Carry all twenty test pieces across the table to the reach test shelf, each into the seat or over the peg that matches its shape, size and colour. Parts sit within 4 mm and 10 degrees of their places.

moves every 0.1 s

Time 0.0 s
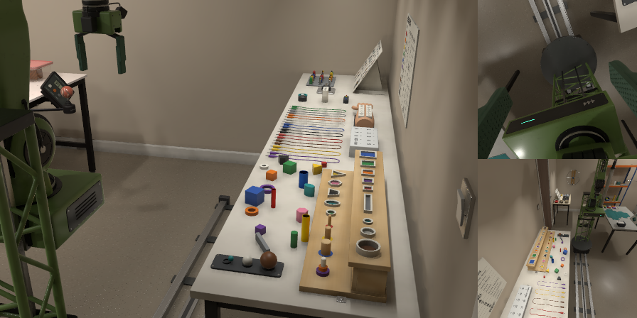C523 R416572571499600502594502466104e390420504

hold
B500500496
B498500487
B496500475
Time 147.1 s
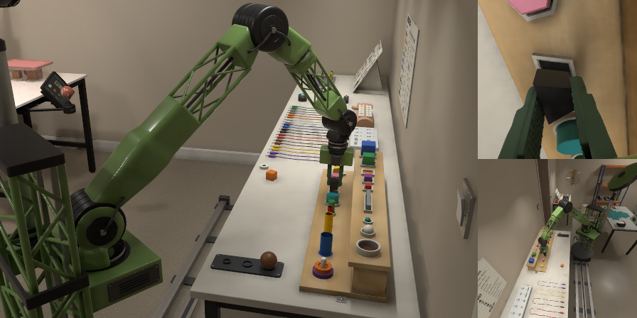C523 R586695654498600501597502477026e518551612

hold
R500506501
R501512501499500499500
R501514501
R500511501
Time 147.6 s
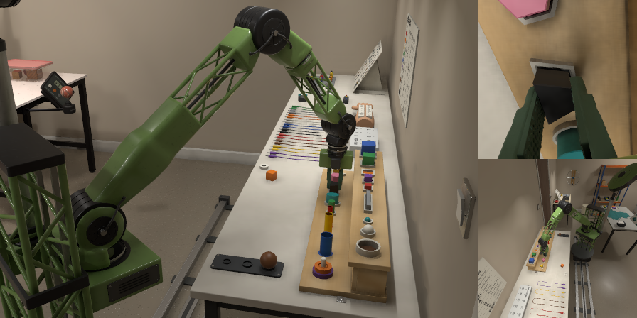C523 R586699655499600501597501477026e519553614

R500508500
R500505500
hold
hold
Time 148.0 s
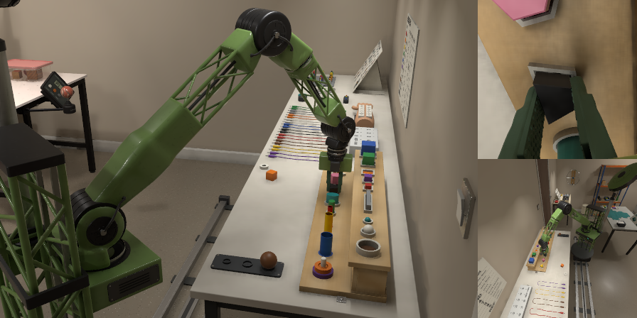C523 R586702655499600501597501477026e520554614

R500501500500500500515
R500501500500500500510
hold
hold
hold
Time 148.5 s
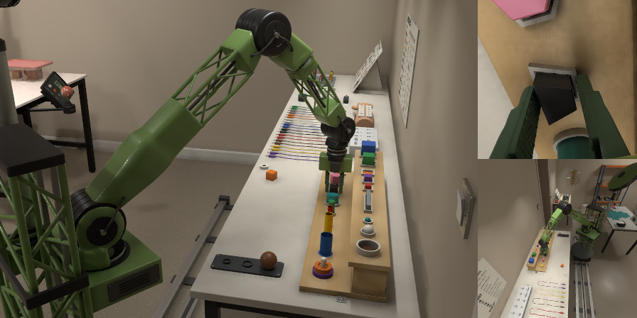C523 R586702655499600501597501477037e520555614

hold
R500493500
R499485501
R495477504
R489475509500502500505
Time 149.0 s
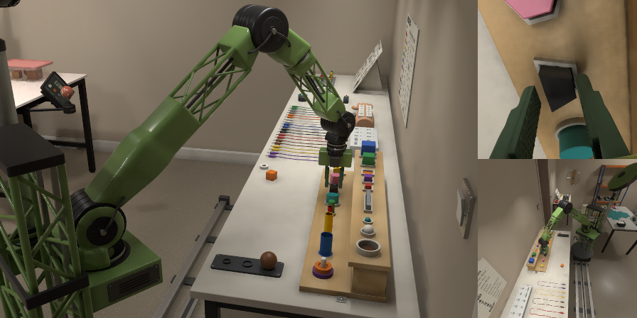C523 R586696655499600501597501477037e517551613

R477479518500505500500
R467487527500508501508
R462495532500509501500
R461498531500510500500
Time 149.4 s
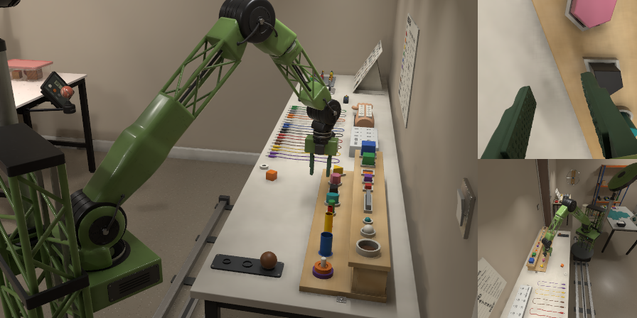C523 R572690666499600501594502467047e508545618

R461501531500510500500
R461503532500510500500
R461504532501510500500
R461503532501510500500
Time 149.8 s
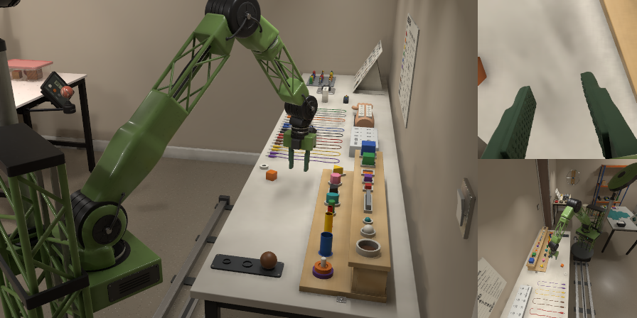C523 R555690680500600501588501453047e498544628

R461504531500510501500
R462505531500509501500
R467506527501507500500
R473508522501504500500
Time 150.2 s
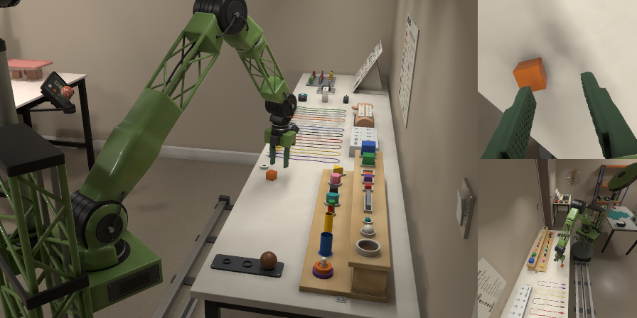C523 R539693694500600502581501441047e489544637

R483509514500502500500
R491508507
R497505502
hold
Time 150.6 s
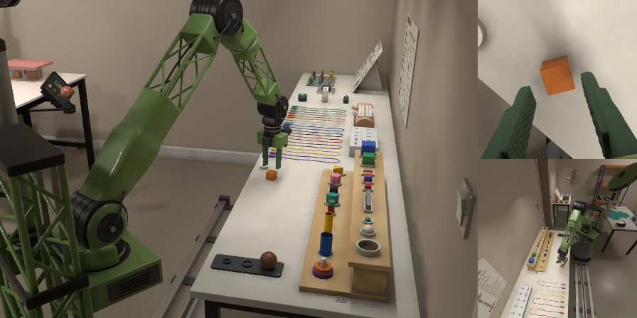C523 R534696698500600502580501440047e487546640

hold
hold
R500508500
R500516499500499500500
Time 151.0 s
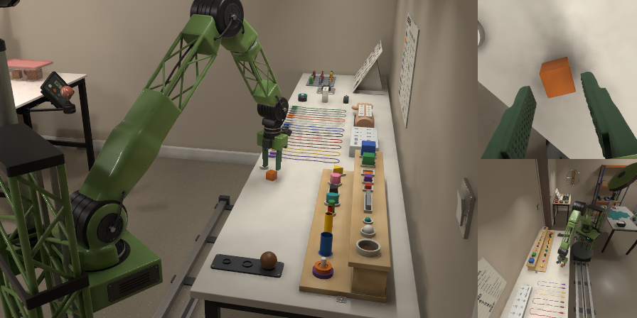C523 R534698698500600502580501440047e487546641

R500520499
R500518500
R500515501
R500509500
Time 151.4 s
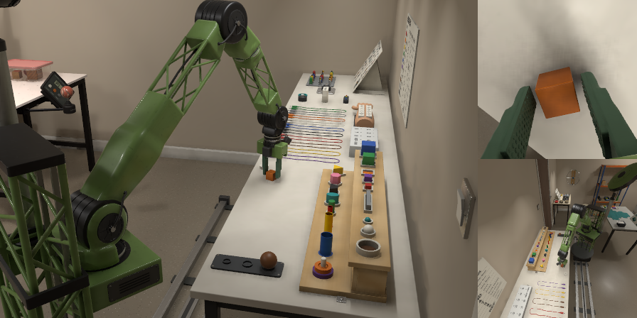C523 R534706698500600502580501440047e490551644

R500503500
hold
R500500500501500500476
hold
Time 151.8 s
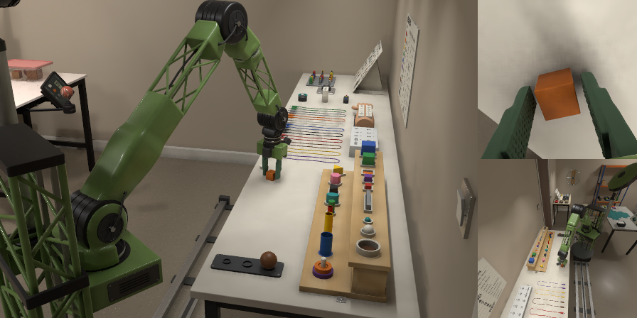C523 R534706698500600503580502440044e490551644

hold
hold
hold
hold
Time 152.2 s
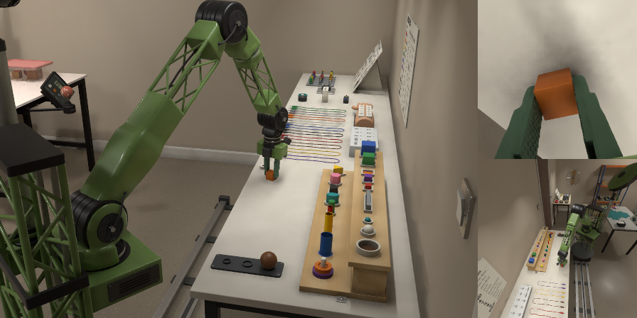C523 R534706698500600503580502440031e490551644

hold
R500500500500500500490
hold
hold
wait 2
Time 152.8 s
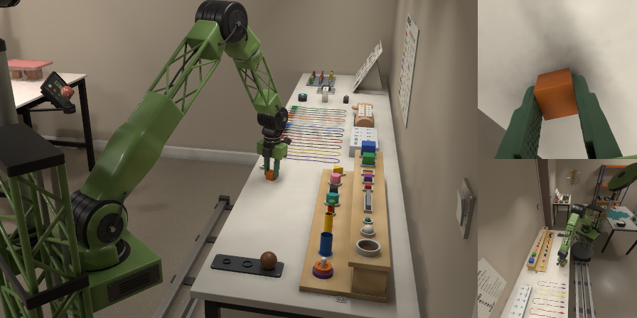C523 R534706698500600503580502440030e490551644

R500493500
R502484498
R511475493500502500500
R522472487499506501500
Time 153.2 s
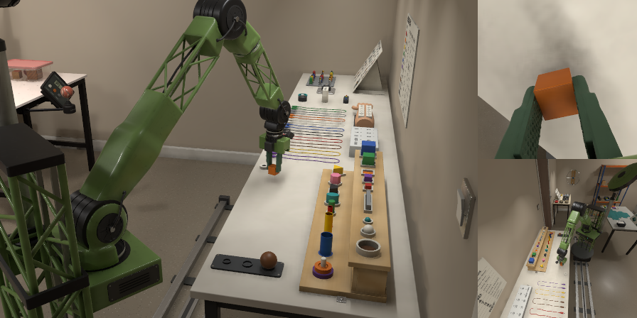C523 R537698695500600503579502438030e489548641

R530474481499511501500
R535479478500515500500
R538484477500517500500
R538487477500517500500
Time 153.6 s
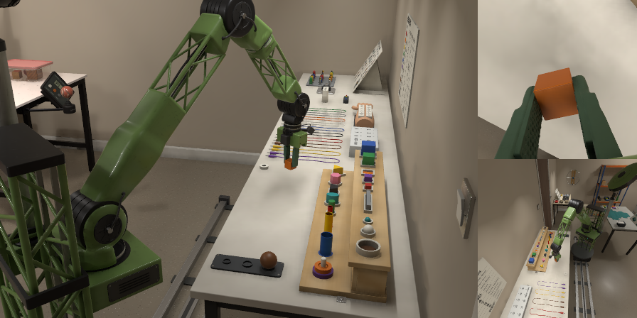C523 R553689686499600502562502422030e495544631

R538486477500517499500
R537486477500518499500
R537486478500518500500
R538487477500518500500
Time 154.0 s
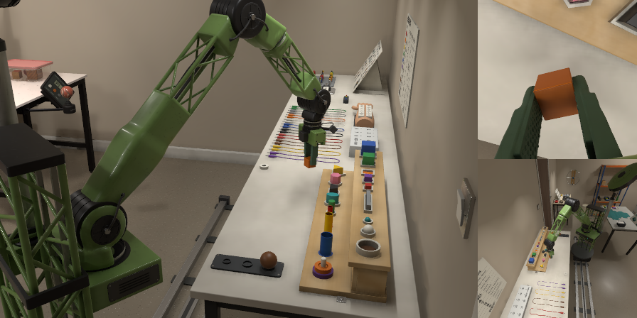C523 R567684677500600503542502409030e502544622

R538487477500517500500
R537487477499517500500
R538487477499518500500
R538487477500518499500
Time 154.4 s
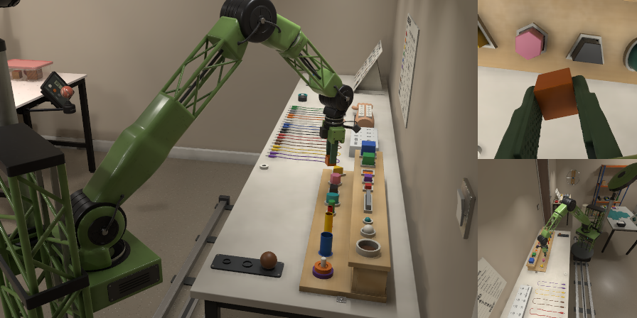C523 R586677666501600502512502401030e510545615

R537487477500517499500
R536486477500517500500
R537487476500517500500
R538489476500516500500
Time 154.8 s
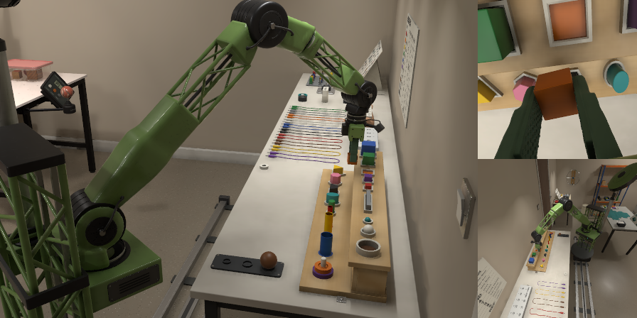C523 R600672657501600502489502401030e517547607

R535495479500511499500
R528502483500506499500
R517506490
R507508496500501500500
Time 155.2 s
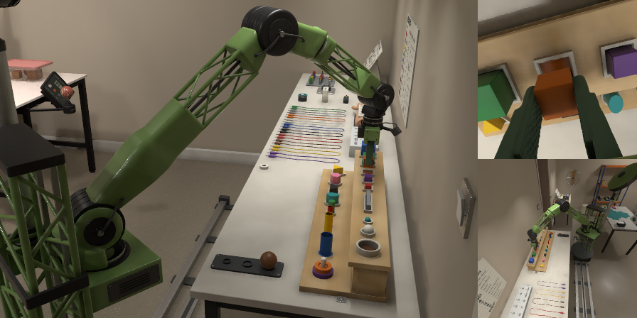C523 R613672649502600502478502403030e524552603

R502506499
hold
hold
hold
R499506500
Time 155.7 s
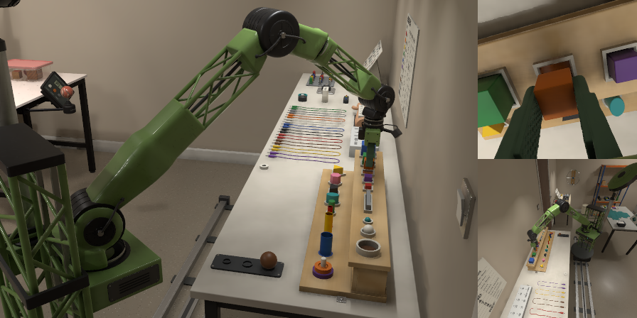C523 R613673649502600502477502403030e525553603

R499511500
R500511500
R500508500
R500506500
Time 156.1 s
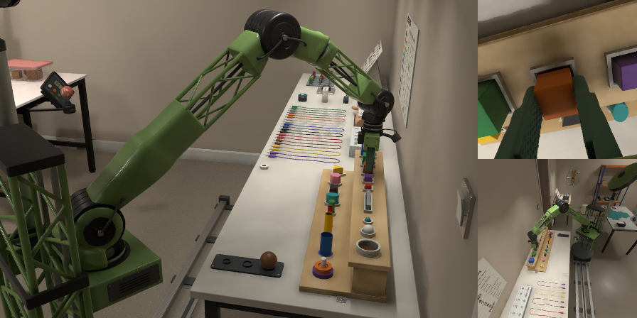C523 R613677649502600502477502403030e526555604

R500505500
R500502500
hold
hold
R500500500500500500514
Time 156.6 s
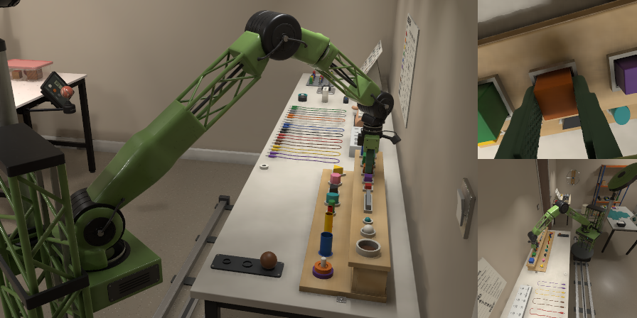C523 R613679649502600502477502403030e527555604

R500500500500500500510
hold
hold
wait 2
R500492500
